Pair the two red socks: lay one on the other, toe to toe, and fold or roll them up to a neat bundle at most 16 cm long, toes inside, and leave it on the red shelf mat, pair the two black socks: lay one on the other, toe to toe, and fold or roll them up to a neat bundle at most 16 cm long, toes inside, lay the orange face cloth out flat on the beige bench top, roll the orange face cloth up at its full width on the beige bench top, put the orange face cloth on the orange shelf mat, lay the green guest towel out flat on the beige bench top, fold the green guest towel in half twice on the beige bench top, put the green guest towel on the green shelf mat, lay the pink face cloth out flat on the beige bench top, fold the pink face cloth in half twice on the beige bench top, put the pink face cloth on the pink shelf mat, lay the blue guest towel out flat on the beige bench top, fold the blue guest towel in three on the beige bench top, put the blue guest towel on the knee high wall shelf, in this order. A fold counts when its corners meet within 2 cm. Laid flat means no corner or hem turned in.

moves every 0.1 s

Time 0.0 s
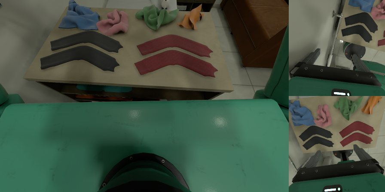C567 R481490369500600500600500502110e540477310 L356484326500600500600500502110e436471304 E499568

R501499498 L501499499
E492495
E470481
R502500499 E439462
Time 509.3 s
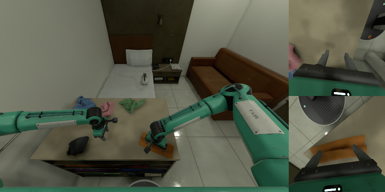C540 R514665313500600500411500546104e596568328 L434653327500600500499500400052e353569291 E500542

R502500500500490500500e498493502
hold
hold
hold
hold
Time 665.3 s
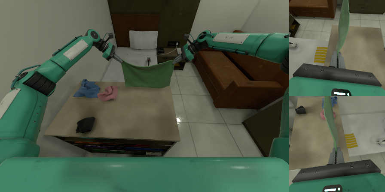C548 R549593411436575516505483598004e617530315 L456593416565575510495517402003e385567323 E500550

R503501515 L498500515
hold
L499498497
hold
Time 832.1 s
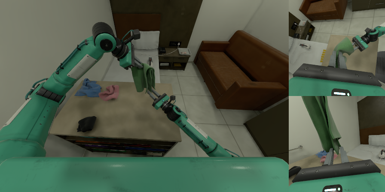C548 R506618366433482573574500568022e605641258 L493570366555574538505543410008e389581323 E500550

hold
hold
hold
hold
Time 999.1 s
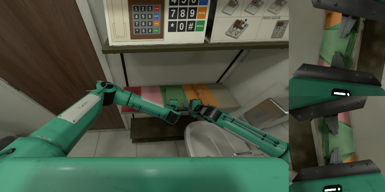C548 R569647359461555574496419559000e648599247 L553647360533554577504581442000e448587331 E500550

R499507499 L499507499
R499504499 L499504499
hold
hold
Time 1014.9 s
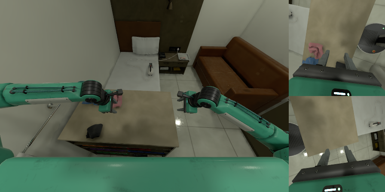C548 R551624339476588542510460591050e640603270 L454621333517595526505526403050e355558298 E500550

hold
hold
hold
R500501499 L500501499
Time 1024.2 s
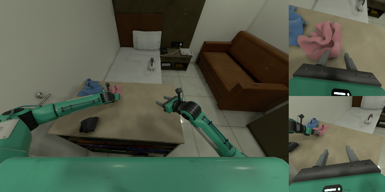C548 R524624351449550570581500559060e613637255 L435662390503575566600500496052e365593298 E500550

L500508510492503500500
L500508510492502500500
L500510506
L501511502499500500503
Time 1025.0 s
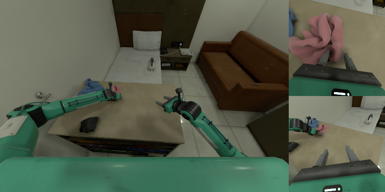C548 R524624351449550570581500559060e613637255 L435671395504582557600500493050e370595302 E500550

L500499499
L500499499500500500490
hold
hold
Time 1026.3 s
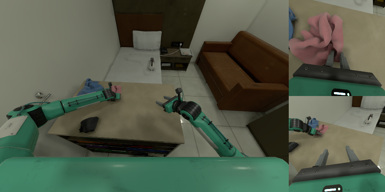C548 R524624351449550570581500559060e613637255 L435671395504582557600499493011e370595302 E500550

L501499499
hold
hold
L500499499501500500495
L500499499501500500495
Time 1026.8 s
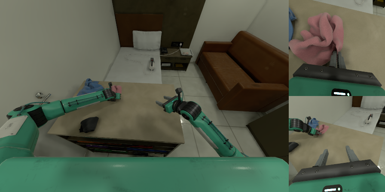C548 R524624351449550570581500559060e613637255 L435671395504582557600499493004e370595302 E500550

hold
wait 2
L500499499500500500490
hold
hold
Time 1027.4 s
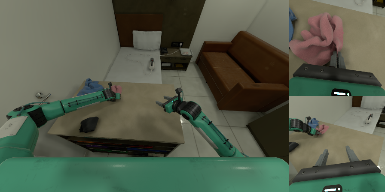C548 R524624351449550570581500559060e613637255 L435671395504582558600499493004e369595302 E500550

hold
hold
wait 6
L502486498e498491504
L503471497
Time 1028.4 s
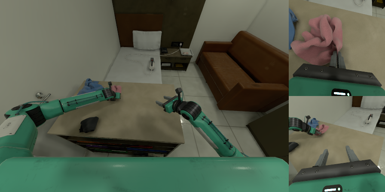C548 R524624351449550570581500559060e613637255 L436667395504581558600500493004e369593302 E500550

L504464496
L504464496
L505464496
L506465496
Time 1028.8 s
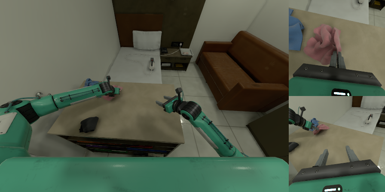C548 R524624351449550570581500559060e613637255 L438652393504582558600499493004e366587303 E500550

L508464495500503501500e497484504
L511464494500506501500e497482504
L513463493500506500500e497483504
L513463493500506500500
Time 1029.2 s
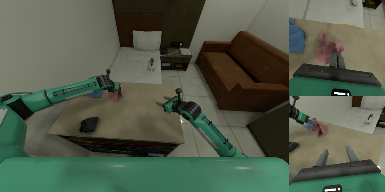C548 R524624351449550570581500559060e613637255 L442636391508582557599500486004e364580304 E500550

L514463493500507500500
L514463493499507500500
L514463494500507500500
L514463494500507500500
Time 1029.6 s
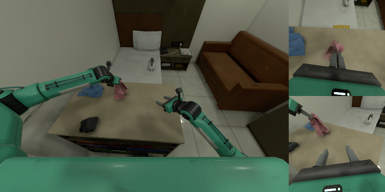C548 R524624351449550570581500559060e613637255 L448621388514582556597500475004e363574305 E500550

L514463493500507500500e502483506
L515463493500507500500e503482507
L514463493500506500500
L514463493500506500500
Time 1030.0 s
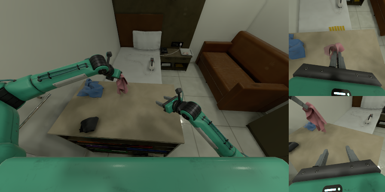C548 R524624351449550570581500559060e613637255 L454605386519582554594500466004e364567308 E500550

L515463493500507499500
L515465493500507499500
L516467493500507500500
L516468492501507500500e507484508
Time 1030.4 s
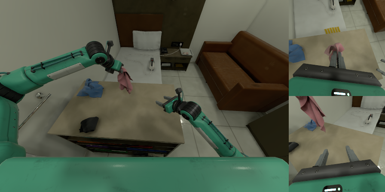C548 R524624351449550570581500559060e613637255 L460592383525582552591500458004e366562310 E500550

L517468492501507499500
L518469492501506499500
L518469492501506500500
L517470492501507500500
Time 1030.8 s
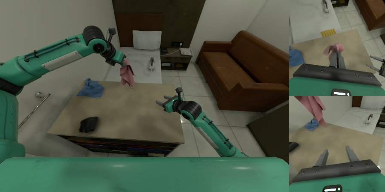C548 R524623351449550570581500559060e613637255 L468576380531581551586500448004e369555314 E500550

L517470492501507499500
L518469492501507499500
L518469492501507499500
L518469492501507499500
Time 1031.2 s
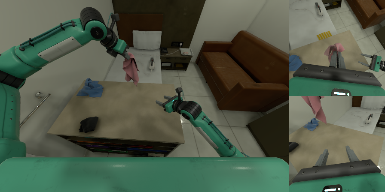C548 R524623351449550570581500559060e613637255 L476564377537580548580500440004e373550317 E500550

L517470492501507499500e513484508
L518470492501507499500
L518470491501506499500
L517472492501506500500
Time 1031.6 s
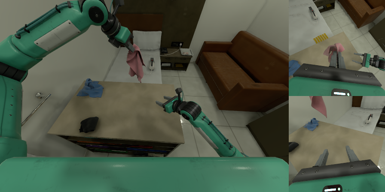C548 R524624351449550570581500559060e613637255 L484552374542579545573500432004e378544320 E500550

L510482495500504500500
L504493497
hold
hold
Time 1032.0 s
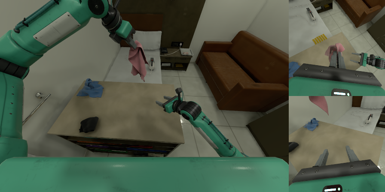C548 R524624351449550570581500559060e613637255 L485549373543579544572499430004e381542321 E500550

hold
hold
hold
hold
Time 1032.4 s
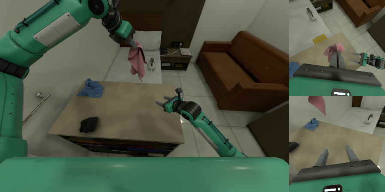C548 R524624351449550570581500559060e613637255 L485549373543579544572499430004e381542321 E500550

hold
hold
hold
hold
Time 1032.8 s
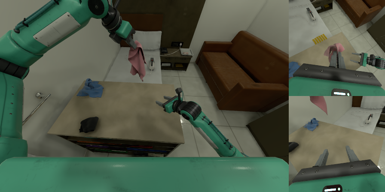C548 R524624351449550570581500559060e613637255 L485549373543579544572499431004e381542321 E500550

hold
hold
hold
hold
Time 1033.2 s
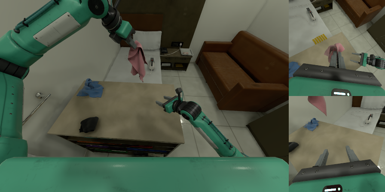C548 R524624351449550570581500559060e613637255 L485549373543579544572499431004e381542321 E500550

hold
hold
hold
hold
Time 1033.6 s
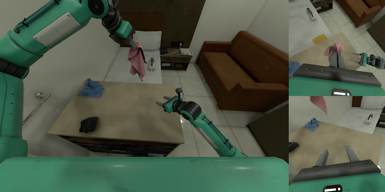C548 R524624351449550570581500559060e613637255 L485549373543579544572499431004e381542321 E500550

hold
hold
hold
hold
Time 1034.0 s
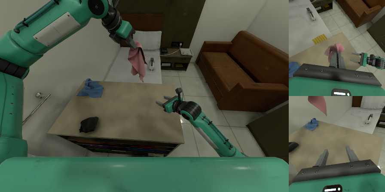C548 R524624351449550570581500559060e613637255 L485549373543579544572499431004e381542321 E500550

hold
hold
hold
hold
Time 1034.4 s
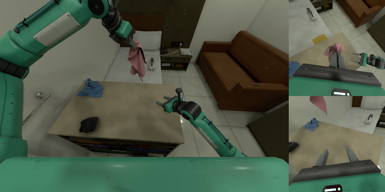C548 R524624351449550570581500559060e613637255 L485549373543579544572499431004e381542321 E500550

hold
hold
hold
hold
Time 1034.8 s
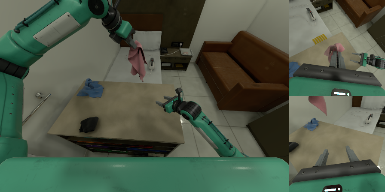C548 R524624351449550570581500559060e613637255 L485549373543579544572499431004e381542321 E500550

hold
hold
hold
hold
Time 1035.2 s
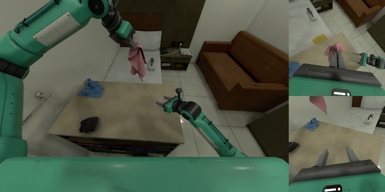C548 R524624351449550570581500559060e613637255 L485549373543579544572499431004e381542321 E500550

hold
hold
hold
hold
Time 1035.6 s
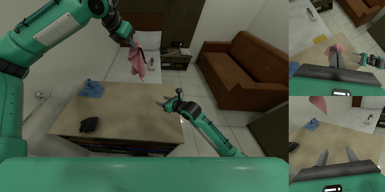C548 R524624351449550570581500559060e613637255 L485549373543579544572499431004e381542321 E500550

hold
hold
hold
hold
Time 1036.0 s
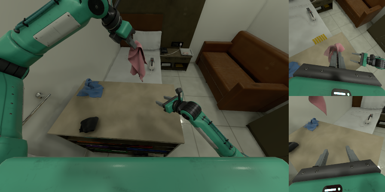C548 R524624351449550570581500559060e613637255 L485549373543579544572499431004e381542321 E500550

hold
hold
hold
hold
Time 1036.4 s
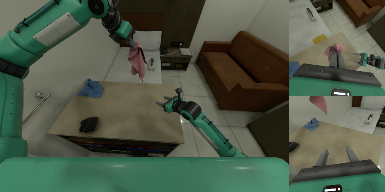C548 R524624351449550570581500559060e613637255 L485549373543579544572499431004e381542321 E500550

hold
hold
hold
hold
hold
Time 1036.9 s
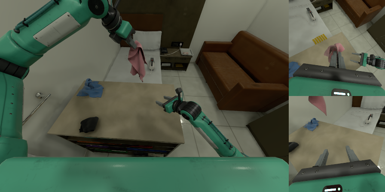C548 R524624351449550570581500559060e613637255 L485549373543579544572499431004e381542321 E500550

R494496502507501504503
R488493506513502508497
R486492507514502509500
R486492508515502510500
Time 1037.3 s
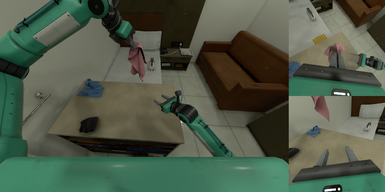C548 R520622353447535577582499557057e607641249 L485549373543579544572499431004e381542321 E500550

R486493508515502510500
R486493507515502510496
R486492507515502510500 L500499499
R486493507515502510500
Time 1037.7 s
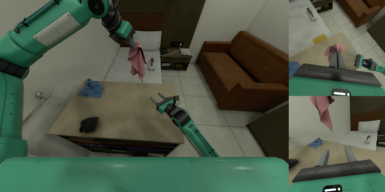C548 R514619357446509583584499555053e596647242 L485549373543579544572499431004e381542321 E500550

R486493507514502509500
R486493507514502509497
R487492507515502510507
R488493507514502509500
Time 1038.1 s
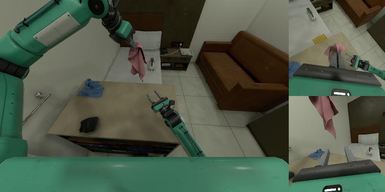C548 R508617360448487584585499552050e583651238 L485549373543579544572499431004e381542321 E500550

R493495504509501506500
hold
hold
R500499498
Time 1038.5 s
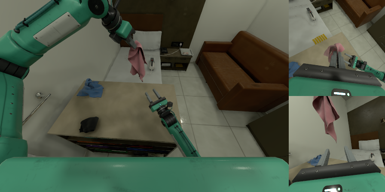C548 R506615362450474583586500551050e579652238 L485549373543579544572499430004e381542321 E500550

hold
R500499499
hold
hold
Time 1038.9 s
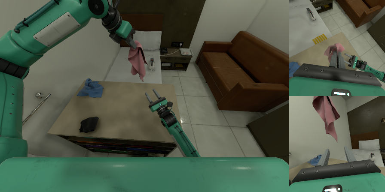C548 R506615362450474583586500551050e579653238 L485549373543579544572499431004e381542321 E500550

hold
hold
hold
hold
hold
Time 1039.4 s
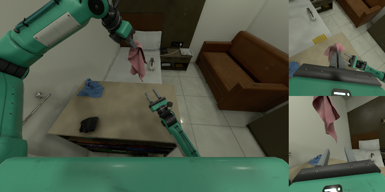C548 R506615362450474583586500551050e579653238 L485549373543579544572499431004e381542321 E500550

hold
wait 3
R495499506505500503497
R489498513509501505493
R486498517511501506500
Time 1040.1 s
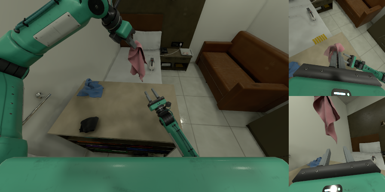C548 R503615365452467581586500551043e574653241 L485549373543579544572500431004e381542321 E500550

R487497518512501507497
R488497517511501507500
R489496515510501506497
R490493515507500504500
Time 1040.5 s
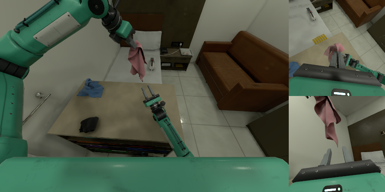C548 R499614372457451576587500550037e565653249 L485549373543579544572499431004e381542321 E500550

R491491515502500501496
R491489515500500500500
R491488514500500500497
R492488514
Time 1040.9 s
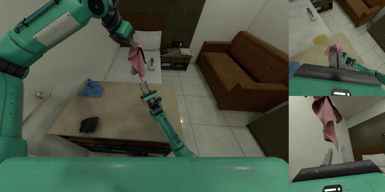C548 R494610380458447573587500550030e560652257 L485549373543579544572499431004e381542321 E500550

R493489514
R496493508
hold
hold
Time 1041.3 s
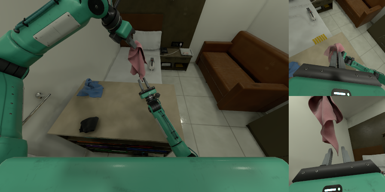C548 R492607384458447574587500550030e558651261 L485549373543579544572499431004e381542321 E500550

R501499499
hold
R501499499500500500493
hold
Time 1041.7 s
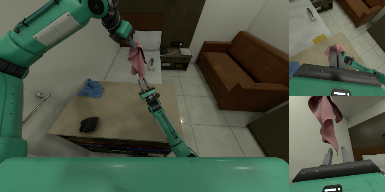C548 R492607384458447574587500550030e558651262 L485549373543579544572499431004e381542321 E500550

hold
hold
R500499499500500500492
hold
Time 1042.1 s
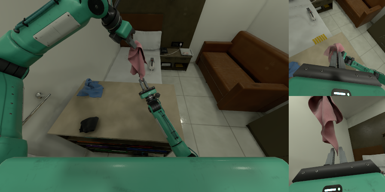C548 R492607384458447574587500550015e558651262 L485549373543579544572499431004e381542321 E500550

hold
hold
R501499499500500500494
hold
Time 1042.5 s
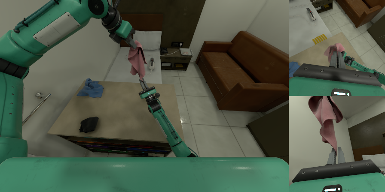C548 R491607384458447574587500550008e558651262 L485549373543579544572499431004e381542321 E500550

hold
hold
hold
hold
hold
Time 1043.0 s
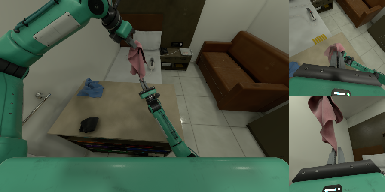C548 R492607384458447574587500550008e558651262 L485549373543579544572499431004e381542321 E500550

hold
hold
hold
hold
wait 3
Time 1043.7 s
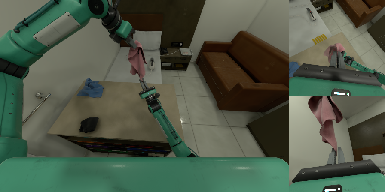C548 R492607384458447574587500550008e558651262 L485549373543579544572499431004e381542321 E500550

hold
hold
hold
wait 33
R501499499500500500495
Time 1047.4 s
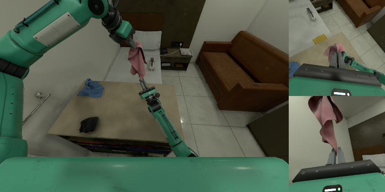C548 R492607384458447574587500550008e558651262 L485549373543579544572499431004e381542321 E500550

hold
hold
hold
hold
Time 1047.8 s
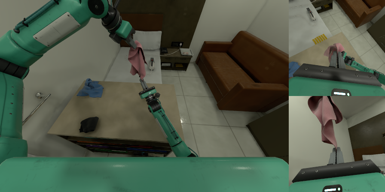C548 R492607384458448574587500550002e558651262 L485549373543579544572499431004e381542321 E500550

hold
hold
hold
hold
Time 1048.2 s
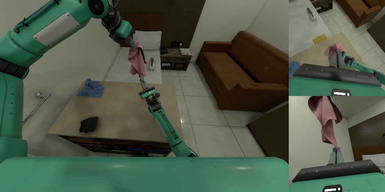C548 R492607384458448574587500550002e558651262 L485549373543579544572499431004e381542321 E500550

hold
R502499499
hold
hold
